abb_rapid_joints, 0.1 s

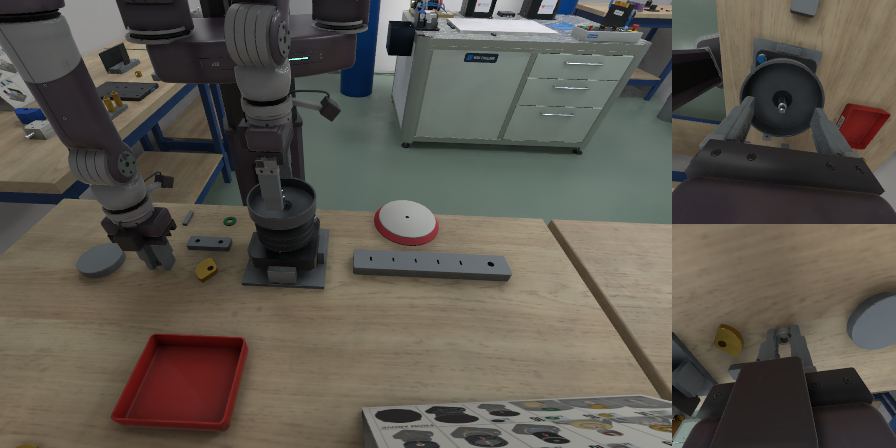R joints 15 50 41 88 7 1 -2, 374 -273 25, 0 0 -100, -34 -94 0, 21. L joints -32 34 30 85 -1 30 -77, 413 -30 184, 0 1 -100, 94 -34 0, 79. Torso joints 881. Base. Camera 851 -71 499, -69 23 -68, 30 95 2
T_ROB_R: MoveAbsJ [15.1,50.1,40.6,87.7,7.1,1.5,-2.1], vmax, fine, tool0;
T_ROB_R: g_MoveTo 20.6;
T_ROB_L: MoveAbsJ [-32.0,33.8,30.4,85.5,-0.8,30.4,-77.5], vmax, fine, tool0;
T_ROB_L: g_MoveTo 79.4;
Set_torso [880.6];
Set_base [0.0,0.0,0.0];

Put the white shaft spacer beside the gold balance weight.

T_ROB_R: MoveAbsJ [14.9,49.8,41.3,87.3,7.6,1.5,-2.4], vmax, fine, tool0;
T_ROB_R: g_MoveTo 0.3;
T_ROB_L: MoveAbsJ [-31.7,33.7,30.4,85.6,-0.8,30.3,-77.7], vmax, fine, tool0;
Set_base [-0.1,0.0,0.0];
